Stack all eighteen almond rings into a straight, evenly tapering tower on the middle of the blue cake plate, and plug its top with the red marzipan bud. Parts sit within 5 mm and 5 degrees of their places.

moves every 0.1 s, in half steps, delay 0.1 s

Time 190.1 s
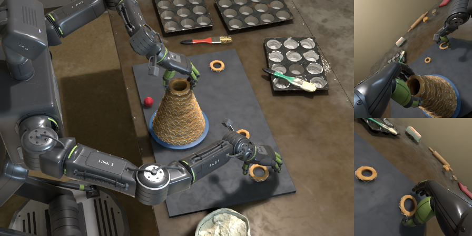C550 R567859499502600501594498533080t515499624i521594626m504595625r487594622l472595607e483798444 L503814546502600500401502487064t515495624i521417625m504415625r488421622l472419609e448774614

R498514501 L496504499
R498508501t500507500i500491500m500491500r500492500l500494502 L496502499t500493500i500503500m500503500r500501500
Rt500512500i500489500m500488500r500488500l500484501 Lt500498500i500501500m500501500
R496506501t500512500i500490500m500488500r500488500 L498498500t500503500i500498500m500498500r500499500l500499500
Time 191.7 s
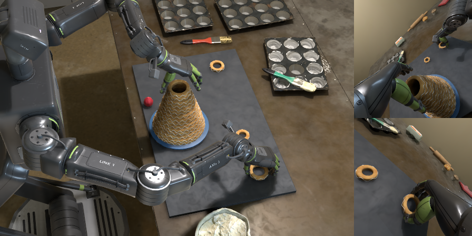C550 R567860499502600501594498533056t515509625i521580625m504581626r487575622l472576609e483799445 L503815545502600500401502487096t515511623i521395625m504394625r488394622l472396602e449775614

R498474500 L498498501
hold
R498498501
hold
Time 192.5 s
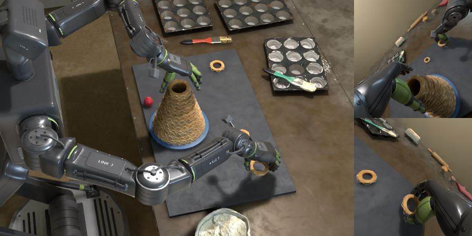C550 R566853499502600501594498533056t516509625i521579625m504580625r487574622l472576609e482795442 L503813545502600500401502487096t515511623i521395625m504394625r488394622l472396602e448773614

R458442529 L520456546t500496501i500504501m500505500r500506500l500504502
R450440537 L532474572t500490501i500510501m500511500r500512500l500509505
R446444538 L540498592t500488501i500512501m500511500r500512500l500507504
R445442540 L543518597t500493501i500505500m500499500r500505500e471522544
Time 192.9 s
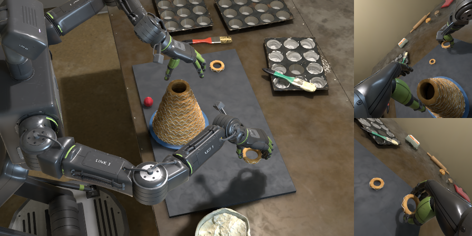C550 R557841506502600501594497533056t515509624i521579625m504581625r487574622l472576609e481788439 L508807557502600500401502487087t515505624i521403626m504402625r488403622l472402606e444773621

R443442542 L544530591t500495501i500501500m500500499r500504500l500504502e474526539
R440442543 L541542586t500497500i500503500m500504500r500503500l500503501e477532534
R440444545 L539548584t500498500m500505500e481534528
R438448545 L540548582t500499499m500505500e484536523
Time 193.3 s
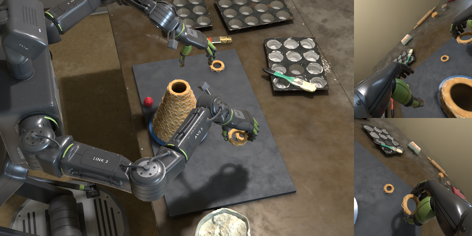C550 R547830513503600501594497533056t515509624i521579625m504581625r487574622l472576609e481783439 L517813574502600500401502487078t515498625i521407626m504404625r488408622l472407608e440777627

R436448542 L542546580i500499500m500501500e490528514
R438450543 L540552580t500495500i500502500m500502500
R437454547e504468528 L534558580t500499500i500500499
R434452550e503462532 L532562580t500495500i500503500m500503500
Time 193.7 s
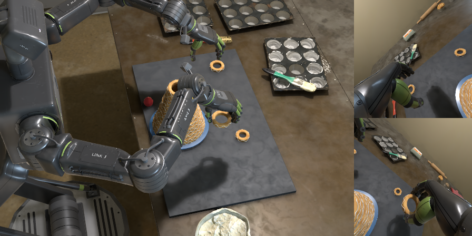C550 R534820523502600501594497533056t515509624i521579625m504581625r487574622l472576609e481777442 L526824592501600500401501487073t515496624i521409626m504408625r488409622l472407608e437784631

R432454550 L529570577t500502500i500499500m500501500l501502501
R433456548 L529574575
R433458548 L530572571l501500500
R433468548 L527570558l500499500
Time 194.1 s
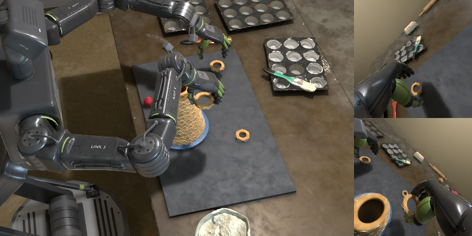C550 R520810534502600501594497533056t515509624i521579625m504581625r487574622l472576609e482770449 L534839609501600500401501487070t515495625i521410626m504410625r488409622l473409608e436792632

R435478548 L521566542
R444494544 L513554522
R452508536e501490537 L506540508
R468518521 L502520500
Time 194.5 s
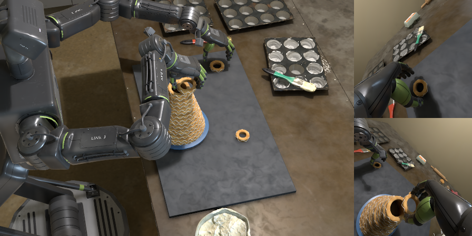C550 R505806546502600501594498533056t515509624i521579625m504581625r487574622l472576609e482765460 L539855619501600500401501487072t515496625i521410626m504410625r488409622l473408608e438800628

R484518506
R494512499
hold
hold
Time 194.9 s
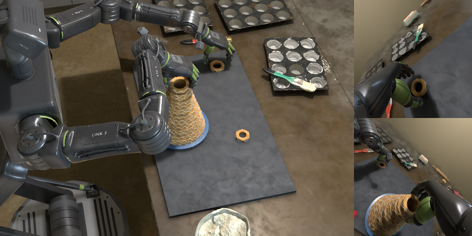C550 R502810548502600501594498533056t515509624i521579625m504581625r487574622l472576609e483766462 L539857620502600500401502487072t515496625i521410626m504410625r488409622l473408608e438801628

hold
Rt501510500
hold
R499498496 L498496493
hold
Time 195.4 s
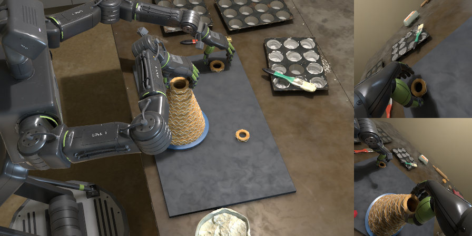C550 R502810548502600501594498533056t516509624i521579625m504581625r487574622l472576609e483766461 L539857619502600500401502487072t515496625i521410626m504410625r488409622l473408608e438801628

hold
hold
R498500500 L499514498
R498502501 L499528498t500501500i500499500r500502500l500502501
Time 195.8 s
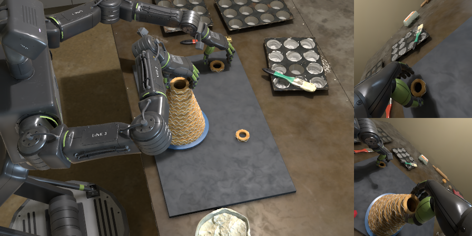C550 R502810547502600501594498533056t516509624i521579625m504581625r487574622l472576609e483766461 L539858619502600500401502487072t515496625i521410626m504410625r488409622l473408608e439801628

R498504501 L496530499t500496500i500501500m500501500
R498504500 L496520501t500497500i500504500m500504500r500504500l500503501
R496502499 L498512500t500497500
R497500497t500507500i500497500m500496499 L500506498i500501500m500501500r500505500l500504500
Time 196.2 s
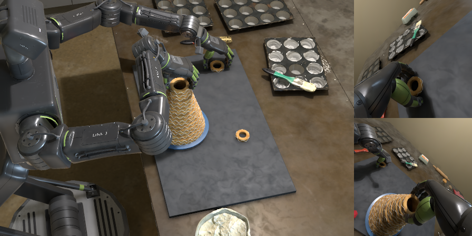C550 R502811548502600501594498533056t516509624i521579625m504581625r487574622l472576609e483766462 L539863619502600500401502487067t515494625i521412626m504412625r488412622l473411609e438804627

R499498498t500502500i500499500m500499500 L499506498t500493500i500502500m500501500r500504500l500504500
Rt500499500i500501500m500501500r500501500l500501500 L499506498t501490500i500503500m500502500
R500498500t500497500i500503500m500503500r500504500l500504500 Lr500502500
Rt500495500i500505500m500505500r500506500l500506500 Lt501490500i500503500m500502500r500502500l500501500
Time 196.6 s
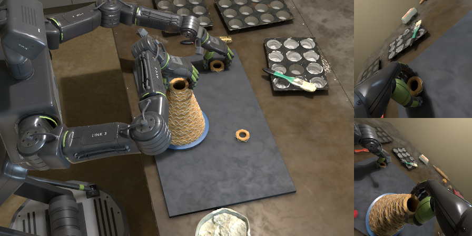C550 R502811548502600501594498533060t515507624i521581626m504582626r487575622l472577609e483767462 L539863619501600500401501487063t515493624i521415626m504415625r488416622l473415609e439804627

Rt500485500i500518500m500517500r500522500l500522496 Lt501490500i500503500m500503500r500503500l500502500
Rt500486500m500518500r500518500l500522495 Lt501490500r500503500l500503500
Rr500516499 Lt501490500i500503500m500503500r500503500l500503500
Ri500505499r500509499 Lt501490500m500503500r500503500l500503500
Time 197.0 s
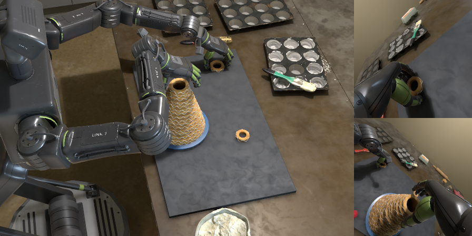C550 R502811548502600501594498533091t515493625i521597626m504599626r487595622l472599605e483767462 L539863619501600500401501487057t515490625i521418626m504417625r488419622l473418609e439804627

Rr500506500 L500500500t501490499i500503499r500503500
L500492500t501490499i500503500m500503500l500502500
L499480498t500491499i500504500m500504500r500503500l500503500e501486504
L499466496i500506500m500506499r500503500l500503500
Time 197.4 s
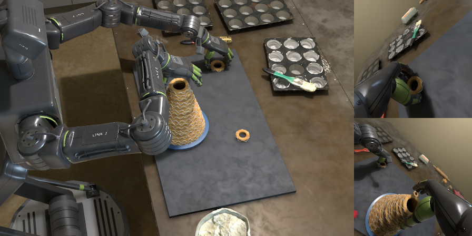C550 R502811548502600501594498533094t515492624i521601625m504602626r487602622l472601604e483767462 L539863619501600500401501487051t516484624i521419625m504418626r488423622l473421609e439804627

Rt500501500 L497458495l500503500
L497462495r500502500
L497476497
L499490498
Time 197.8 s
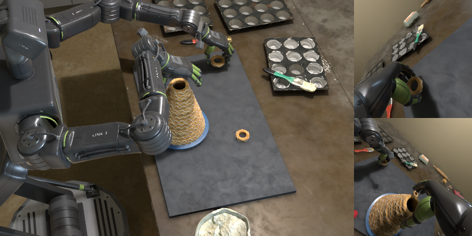C550 R502811548502600501594498533093t516493624i521601625m504602626r487602622l472601604e483766462 L539855619502600500401502487050t515485624i521421626m504420625r488426622l473424609e439800628

hold
hold
R499486496
R503472495
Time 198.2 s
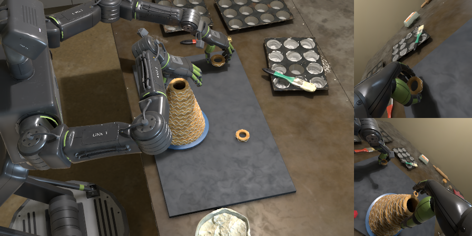C550 R502810548502600501594498533093t516493624i521601625m504602626r487602622l472601604e483766462 L539855619502600500401502487050t515485624i521421626m504420625r488426622l473424609e439800628

R519458490
R539456483500502500500t499506500i500493500m500495500r500494500l500496502
R564476472500504500500t499512500i500487500m500489500r500488500l500490504
R579504463t500512500i500487500m500489500r500488500l500491504 L497494495
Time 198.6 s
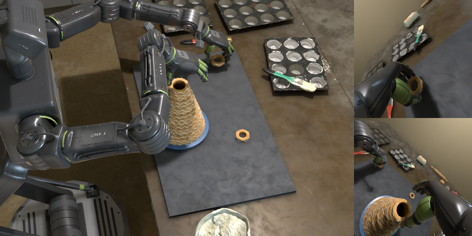C550 R509803546502600501595498532086t515496625i521596625m504599626r487598622l472599605e482764461 L539855619502600500401502487050t515485624i521421626m504420625r488426622l473424609e439800628

R586528461500504500500t500505500i500494500m500490500r500495500l500492503e504524474 L495478488
R583540462t500504500i500498500m500495500r500496500 L490458481
R578550465500504498500t500504500i500498500m500500499 L482442465
R576558465500504498500t500508500i500495500m500501500 L475434449
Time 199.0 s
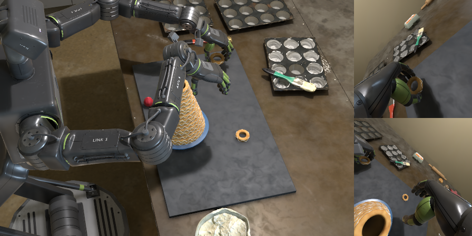C550 R527810538501600500595498530067t515506625i521587625m504587626r487589622l472589609e483769456 L538850616502600500401502487050t515485624i521421626m504420625r488426622l473424609e438798629

R572562466500504498500t500501500i500498500m500499500 L469434439
R568564467502504499500i500501500 L467436432e499466504
R565566468500504498500m500498500 L465436430e500466502
R565570470500504498500 L464434429e503466497
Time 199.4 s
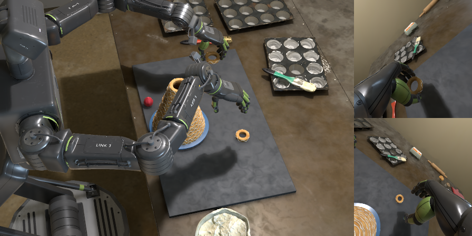C550 R545826530502600500596498527063t515508625i521585625m504587625r487587622l472589609e485780454 L531834601502600500401502487050t515485624i521421626m504420625r488426622l473424609e436789632

R561574476500504498500e506542516 L462436427
R555578478500504500500e505542520 L461440425
R545574484500504498500e507536522 L463436425e514468483
R531572489 L461440425
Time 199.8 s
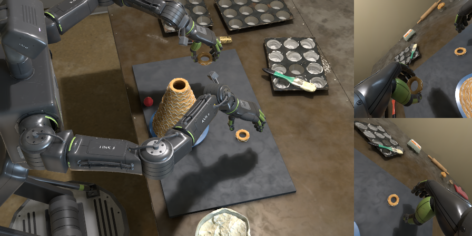C550 R557843526502600500597498524063t515508625i521586625m504587625r487587622l472589609e486788458 L523821586503600500401503487050t515485624i521421626m504420625r488426622l473424609e437782630

R516556494 L457444422
R505534495 L456442417
R499518498 L456450417
L460452418
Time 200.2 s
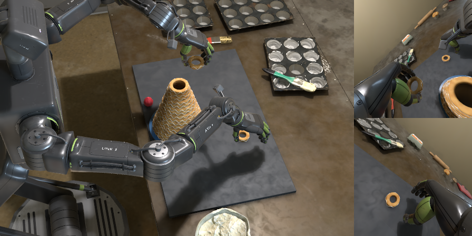C550 R560852525502600500597498524063t515508625i521586625m504587625r487587622l472589609e486794459 L514810569502600500401502487050t515485624i521421626m504420625r488426622l473424609e441776625

L458456418
L456466419
L461484423e522476458
L469502433t499492499e522486462
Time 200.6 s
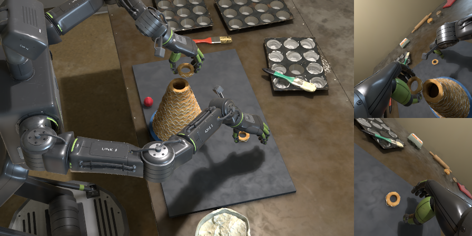C550 R560852525502600501597498524063t515508625i521586625m504587625r487587622l472589609e486794459 L505803551502600500401502487050t515485624i521421626m504420625r488426622l473424609e446769616

L479518458e516502475
L490522483e508512494
L496516499e502508500
hold
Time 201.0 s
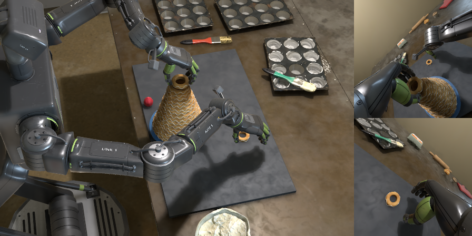C550 R560852524502600501597498524063t515508625i521586625m504587625r487587622l472589609e486794459 L503807545502600500401502487050t515485624i521421626m504420625r488426622l473424609e448770613

hold
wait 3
L498498501
R496496501 L497498503
hold
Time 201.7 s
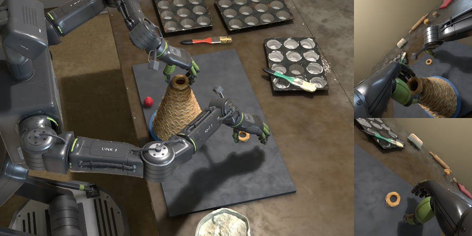C550 R560852525502600501597498524063t515508625i521586625m504587625r487587622l472589609e486793459 L503807546502600500401502487050t515485624i521421626m504420625r488426622l473424609e448770613

hold
R498498501
hold
L496500499
L494500499
L494500499
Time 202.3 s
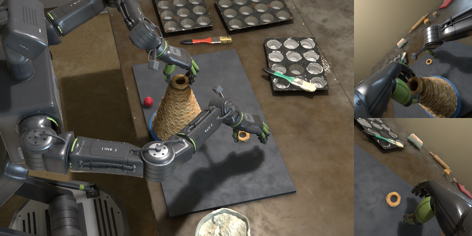C550 R560852525502600501597498524063t515508625i521586625m504587625r487587622l472589609e486793459 L503807546502600500401502487050t515485624i521421626m504420625r488426622l473424609e448770613

L496502499
L496504499
hold
Lt500496500i500502500m500502500
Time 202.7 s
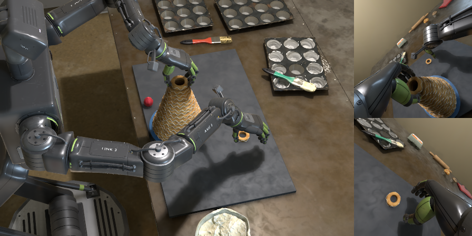C550 R559852525502600501597498524063t515508625i521586625m504587625r487587622l472589609e486793459 L502808546502600500401502487050t515485624i521421626m504420625r488426622l473424609e448770613

L498496500t500499500i500499500m500500501
Lt500502500i500498500m500498500r500498500l500498500
L498496501t500504500i500496500m500496500r500495500l500495500
Lt500511500i500490500m500490499r500486500l500488500
Lt500518500i500484500m500485500r500480500l500480496
Lt500514500r500483500
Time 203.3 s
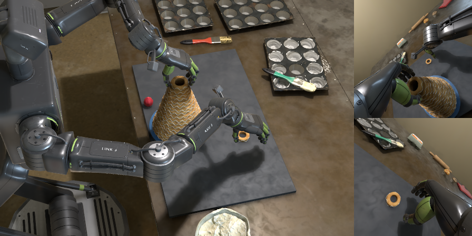C550 R559852525502600501597498524063t515508625i521586625m504587625r487587622l472589609e486793459 L502808546502600500401502487060t515490625i521416626m504415626r488420622l472418610e448770613

Lr500490500
R497496505 L496490501
R494492517 L493478502
R492498535 L484470515
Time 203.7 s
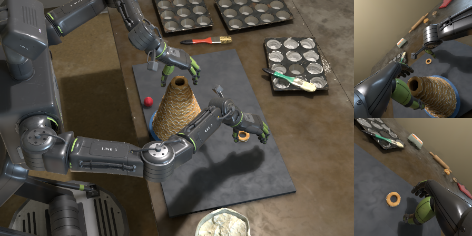C550 R559852525502600501597498524063t515508625i521586625m504587625r487587622l472589609e486793459 L502807546502600500401502487086t514504625i521403626m504403626r488403622l472402605e448770613

R488512551500502500500 L468466529l500498499
R487522552 L452478546t501489500i500511500m500511500r500510499l500501501
R490524541 L439498557l500501501
R495518521 L432522560500500500500t500490500i500510500m500511500r500511500l500502501
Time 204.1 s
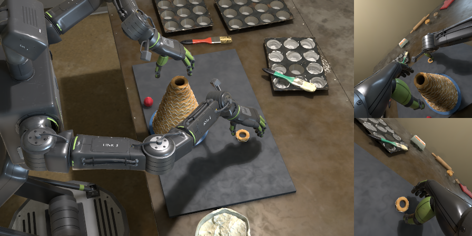C550 R558855535502600501597498523063t515508625i521586625m504587625r487587622l472589609e486796469 L494802553502600500401502487075t515498625i521409626m504408626r488408622l472401605e441769623

R496506507 L433544556t500490500i500509500m500506500l500509504
L443562550t500497500i500504500m500505500r500505500l500509503e451536556
L453574542t500498500i500504500m500505500r500505500l500509502e455540549
L461582534500500500500t500498500i500502500l500505500e462546538
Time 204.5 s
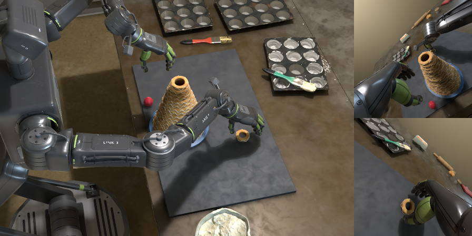C550 R557857537502600501597498523063t515508625i521586625m504587625r487587622l472589609e486797470 L483811564503600500401503487056t515489625i521419626m504417626r488416622l472409609e433774633

L469590527l500500499e465550535
L478594522t500497500
L486594515i500502499m500501499l499501498
L492588508t500494499i500504499m500503499
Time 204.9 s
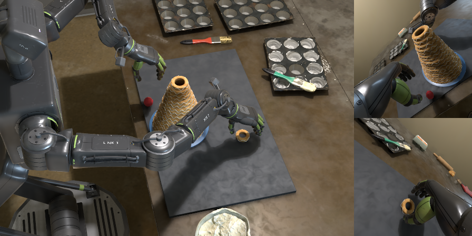C550 R557857537502600501597498523063t515508625i521586625m504587625r487587622l472589609e486797470 L476833571503600500401503487052t515487625i521420626m504420626r488420622l474417611e424788641

R499498498 L495582505t500499500i500499500m500500499l499501499
L495564503i500498500m500499500l500499499
L498546501
L498526500t500501500e500508498
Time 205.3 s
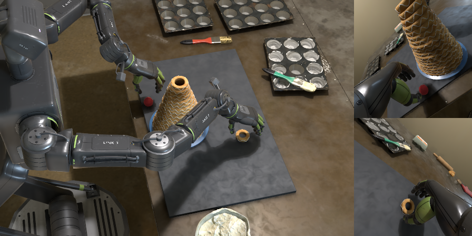C550 R557857537502600501597498523063t515508625i521586625m504587625r487587622l472589609e486797470 L475848572503600500401503487049t515485625i521421625m504421625r488420622l472418610e423795641

L498510500
hold
hold
hold
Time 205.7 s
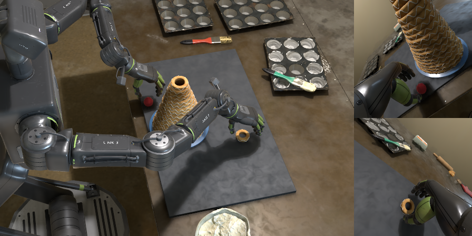C550 R557857537502600501597498523063t515508625i521586625m504587625r487587622l472589609e486797470 L475852573503600500401503487050t515486625i521420625m504421625r488420622l473418609e423796642

hold
hold
L499496496
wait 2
R499500498
R499512498
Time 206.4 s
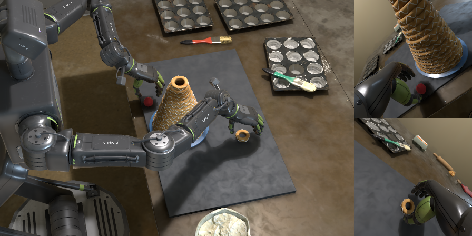C550 R557857537502600501597498523063t515508625i521586625m504587625r487587622l472589609e486797470 L475851572503600500401503487050t515486625i521420625m504421625r488420622l473418609e423796641

R497524497i500499500r500498500l500498500
R497526497t500505500i500496500m500499500
R498520500t500504500m500496500r500496500l500497500
R496514499m500498500
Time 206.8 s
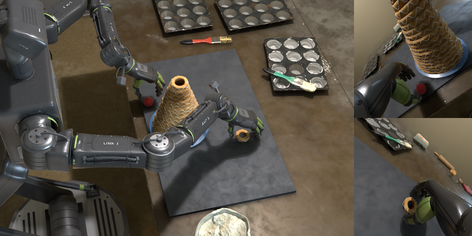C550 R557862537502600501597498523060t515510625i521584625m504586625r487586622l472587609e486800471 L475851572503600500401503487050t515486625i521420625m504421625r488420622l473418609e423796641

R496508499t500503500i500495500m500496500r500496500l500496500
R497506497t500511500i500488500m500488500r500488500l500488500
Rt500511500i500488500r500488500
Rt500511500i500488500m500488500r500488500l500489500
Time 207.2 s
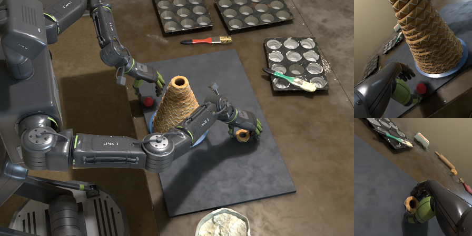C550 R557863537502600501597498523047t514513625i521574625m504577625r487577622l472577609e486800471 L475851572503600500401503487050t515486625i521420625m504421625r488420622l473418609e423796641

R501508496t501511500i500495500m500489500r500493500l500494500
Rt501503500i499500500m500500499
Rt501508499i499500499m500501499
Rt501510498i500498499
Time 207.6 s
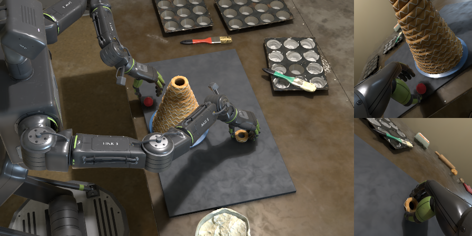C550 R557863537502600501597498523041t514514625i521569626m504571626r487568622l472570609e486800471 L475851572503600500401503487050t515486625i521420625m504421625r488420622l473418609e423796641

Rt501512498i500495499m500496499r500499500l500498500
R499500498r500497500l500497500
R499492498e501490496
R499478498e503482497
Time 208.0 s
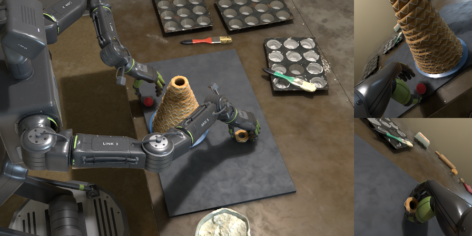C550 R557863537501600501597498523040t515516624i521570625m504572625r487566622l472568609e486800471 L475851572503600500401503487050t515486625i521420625m504421625r488420622l473418609e423796641

R497466497t500508499i500496499
R497458497
R499460498
R499474498
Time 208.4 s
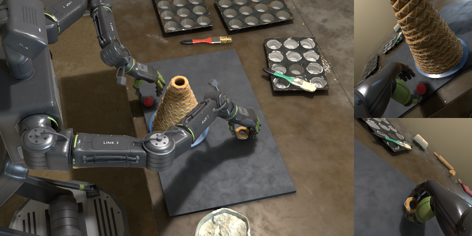C550 R557857537502600501597498523040t515516624i521570625m504573625r487564622l472567609e486796469 L475851572503600500401503487050t515486625i521420625m504421625r488420622l473418609e423796641

R499490498
hold
hold
R498476500
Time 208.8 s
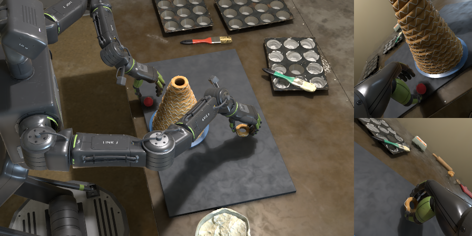C550 R557854537502600501597498523040t515516624i521570625m504573625r487564622l472567609e486795469 L475851572503600500401503487050t515486625i521420625m504421625r488420622l473418609e423796641

R496454501
R487430503
R476414505e500454490 Le500500502
R466402504e499444487
